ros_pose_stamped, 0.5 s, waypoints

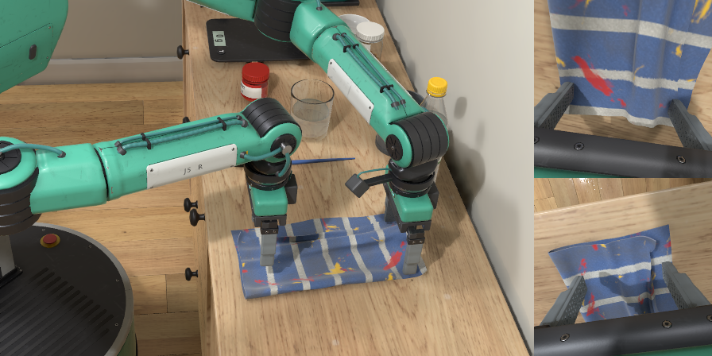R 643 86 848, 0 0 -100, -72 69 0, 88. L 798 254 814, 2 3 -100, -72 69 0, 110. Camera 1205 -696 1788, -44 62 -65, 79 62 5
right_pose: {position: {x: 0.6433, y: 0.0862, z: 0.8483}, orientation: {x: 0.392, y: -0.920, z: 0.000, w: 0.002}}
right_gripper: {position: 0.0878}
left_pose: {position: {x: 0.7981, y: 0.2540, z: 0.8143}, orientation: {x: -0.393, y: 0.919, z: 0.009, w: 0.015}}
left_gripper: {position: 0.1100}

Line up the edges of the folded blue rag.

right_pose: {position: {x: 0.6228, y: 0.0887, z: 0.8436}, orientation: {x: 0.474, y: -0.880, z: 0.002, w: 0.001}}
right_gripper: {position: 0.0462}
left_pose: {position: {x: 0.7974, y: 0.2539, z: 0.8110}, orientation: {x: -0.393, y: 0.919, z: 0.009, w: 0.018}}
